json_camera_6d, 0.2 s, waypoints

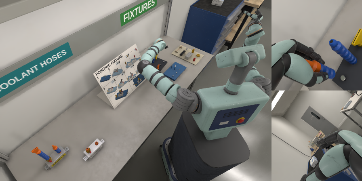R 728 -497 1001, -27 -85 46, 96 -17 24, 81, tips 13 -10 103, 18 89 104, 3 90 105. L 130 -291 1349, 0 62 78, 57 65 -51, 14, tips 13 -25 104, 20 -51 105, 5 -53 105. Base. Camera 982, 0 -63 -78
{"right": {"position": [0.728, -0.497, 1.001], "rotation": [0.128, -0.504, -0.854, 0.955, -0.170, 0.243], "gripper": 0.081, "thumb": [0.013, -0.010, 0.103], "index": [0.018, 0.089, 0.104], "middle": [0.003, 0.090, 0.105]}, "left": {"position": [0.130, -0.291, 1.349], "rotation": [0.824, -0.443, 0.353, 0.566, 0.646, -0.512], "gripper": 0.014, "thumb": [0.013, -0.025, 0.104], "index": [0.020, -0.051, 0.105], "middle": [0.005, -0.053, 0.105]}, "base": [0.000, 0.000, 0.000]}

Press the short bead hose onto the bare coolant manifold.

{"right": {"position": [0.729, -0.498, 1.002], "rotation": [0.128, -0.504, -0.854, 0.955, -0.170, 0.243], "gripper": 0.081, "thumb": [0.013, -0.010, 0.103], "index": [0.018, 0.089, 0.104], "middle": [0.003, 0.090, 0.105]}, "left": {"position": [0.130, -0.326, 1.275], "rotation": [0.826, -0.440, 0.352, 0.564, 0.648, -0.512], "gripper": 0.000, "thumb": [0.015, -0.042, 0.098], "index": [0.018, -0.042, 0.102], "middle": [0.005, -0.045, 0.102]}, "base": [0.000, 0.000, 0.000]}
